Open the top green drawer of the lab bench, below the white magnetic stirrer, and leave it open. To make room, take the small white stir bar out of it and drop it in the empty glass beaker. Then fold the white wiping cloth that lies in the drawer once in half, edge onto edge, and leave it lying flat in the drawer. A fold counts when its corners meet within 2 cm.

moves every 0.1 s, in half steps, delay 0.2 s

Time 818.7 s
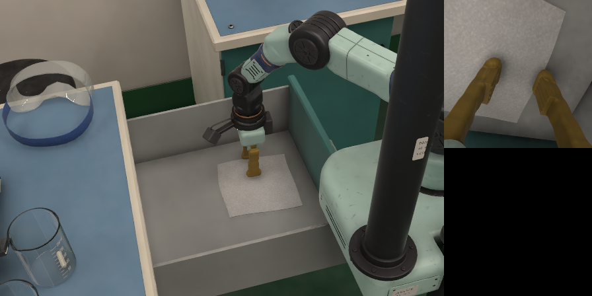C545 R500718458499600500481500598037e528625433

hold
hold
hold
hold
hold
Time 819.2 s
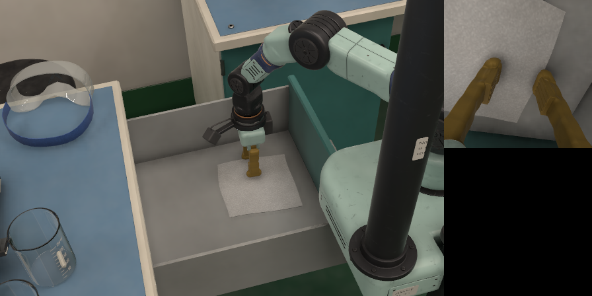C545 R500718458499600500481500598037e528625433

R501502498
hold
R500504500
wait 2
R500506500
hold
R500504500500500500494
hold
R500506500
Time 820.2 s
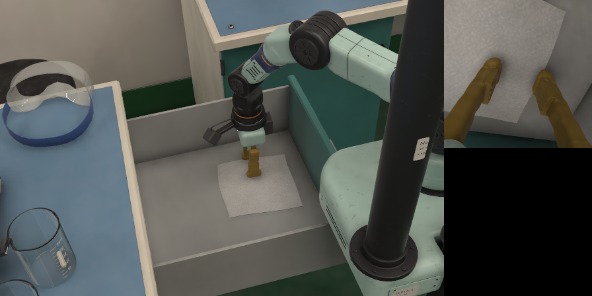C545 R500718457499600500481500598037e528625433

hold
hold
hold
R500504500498500499497
hold
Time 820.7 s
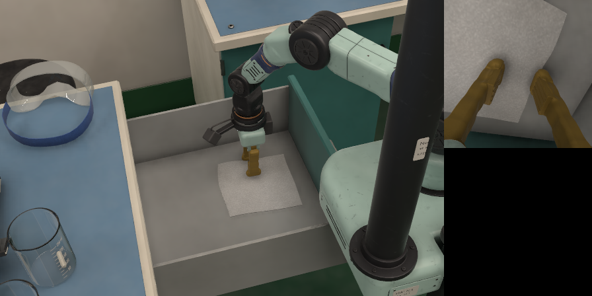C545 R500718457499600500481500598031e528625433

R500506500500500500497
hold
R503504499500500500496
hold
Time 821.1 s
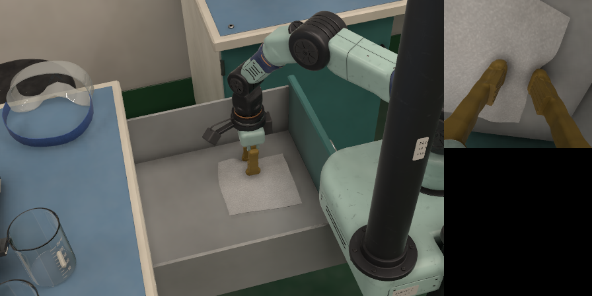C545 R500718458499600500481500598025e528625433

R500506500498500499496
hold
R500504500500500500497
hold
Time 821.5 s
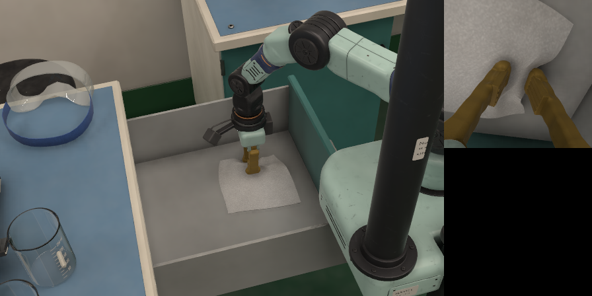C545 R500719457499600500481500598018e528625433

hold
R503506499
hold
hold
hold
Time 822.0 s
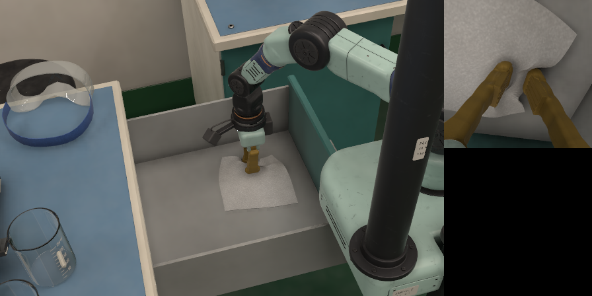C545 R500719457499600500481500598015e528625433

R500504500
hold
R500506500
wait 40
R500504500500500500496
hold
R500506500
hold
hold
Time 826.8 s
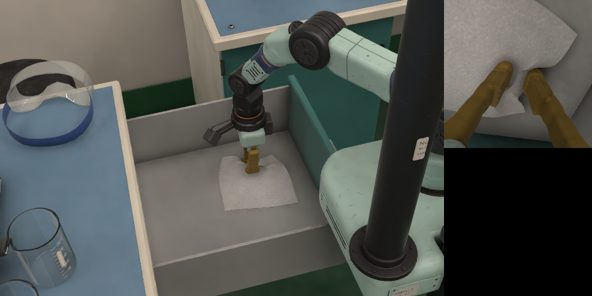C545 R500719457499600500481500598015e528625433

hold
R503506499498500499497
hold
R501504498500500500497
hold
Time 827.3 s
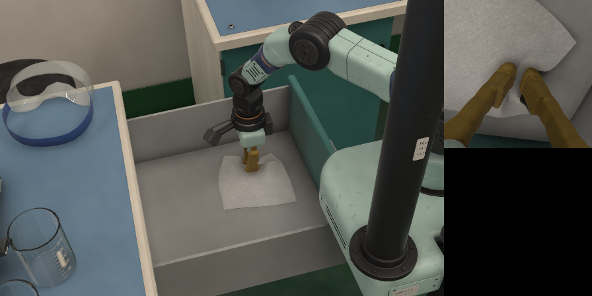C545 R500719457499600500481500598007e528625433

R500506500
hold
hold
hold
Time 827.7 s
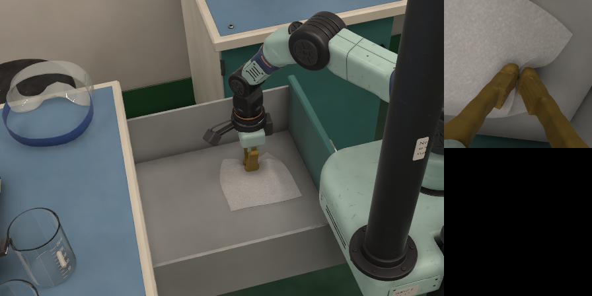C545 R500719457499600500481500598002e528625433

hold
hold
hold
hold
hold
hold
hold
hold
hold
hold
hold
hold
hold
hold
R503506499
hold
hold
R500506500
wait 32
R503498499499500497500
R503492499
R501486498
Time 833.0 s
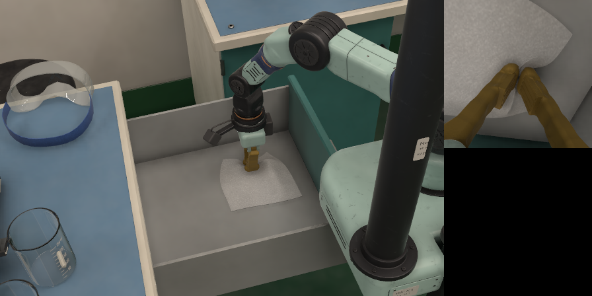C545 R500719457499600500481500598002e528625433

R501482498502500501500
R501480498506500501500
R502482496509500500500
R500482496511500501500
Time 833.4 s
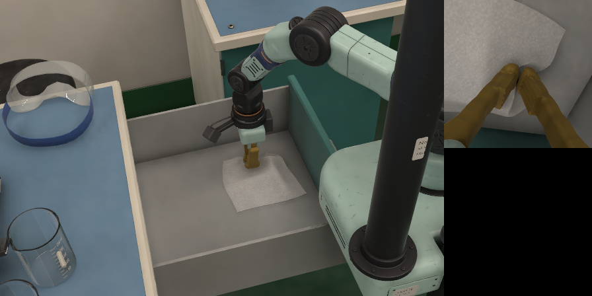C545 R500716457499600501481499598002e528623432

R501482494513500502500
R502482492514500502500
R502482490514500502500
R503484488514500502500
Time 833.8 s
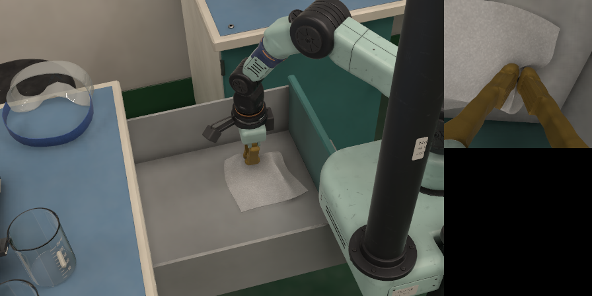C545 R500712456498600510481490598002e528617430

R502486486514500502500
R505488485517500501500
R504490482517500501500
R503492479517500501500
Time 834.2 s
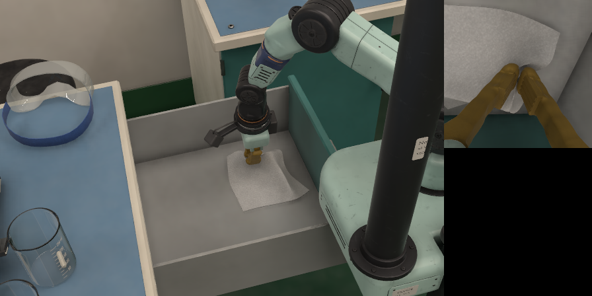C545 R501709453496598520482479596002e528611425

R502494481516500503500
R502498487512500503500
R500500496
hold
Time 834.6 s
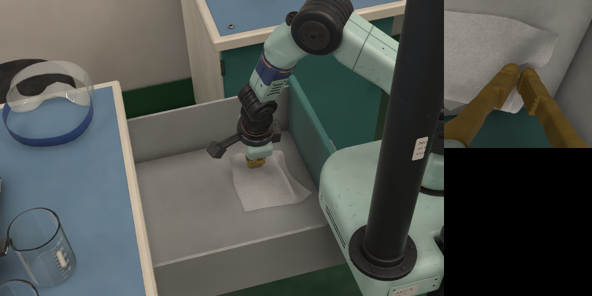C545 R501707449495595532482467593002e527608419

hold
hold
hold
hold
hold
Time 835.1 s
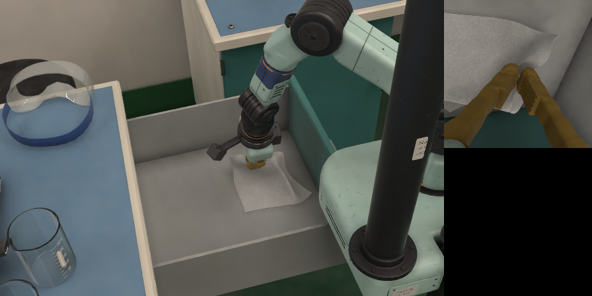C545 R501707449494594533482466592002e527607418

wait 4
R498492504502500501500
R495486506503500504500
R492480507505500503500
R490478511506498501500
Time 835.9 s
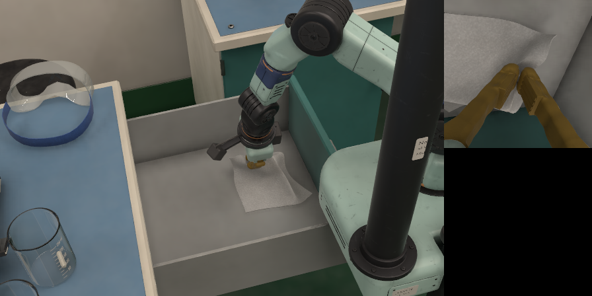C545 R501706450494594533482466592002e527607418

R487474514506496501500
R484474515508498502500
R482472516510498502500
R482472516510498502500
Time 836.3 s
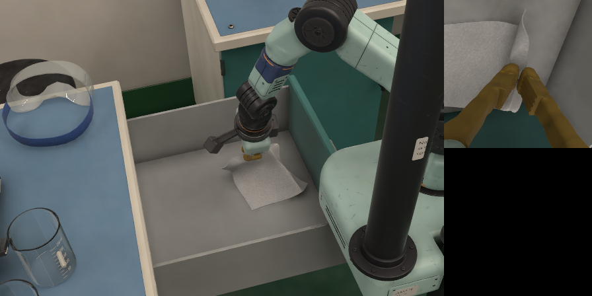C545 R499702452492593537481462591002e528605418

R482472514513498502500
R482472514514498502500
R483470512514498502500
R485470508514498504500
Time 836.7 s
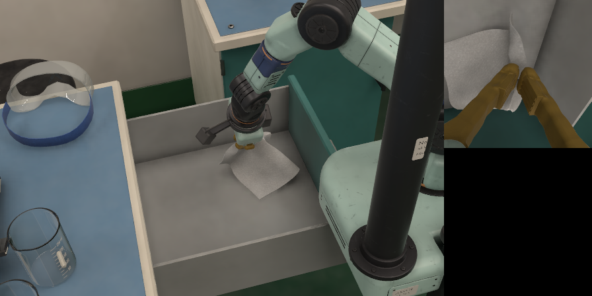C545 R495696455490590543481456587001e529603416

R488472507512496503500
R491474505510496502500
R496478505508498502500
R498484504506498501500
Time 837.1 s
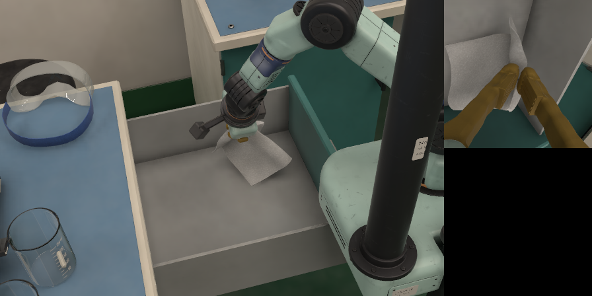C545 R492690456487585551480447583001e529601414

R499492502
hold
hold
hold
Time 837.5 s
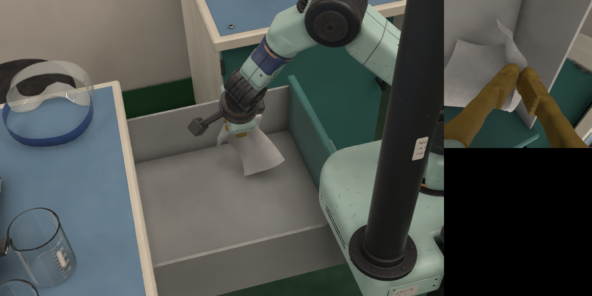C545 R491687457486582555479443580001e530600413

hold
hold
hold
hold
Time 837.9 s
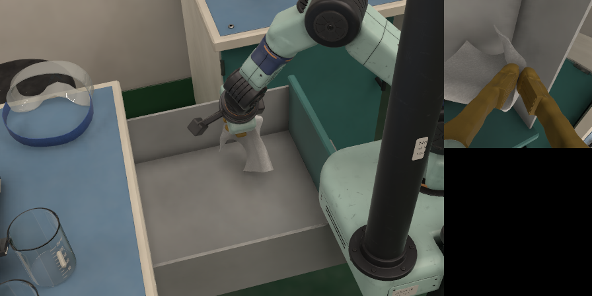C545 R491686457486582555479443580001e530600413

hold
hold
hold
hold
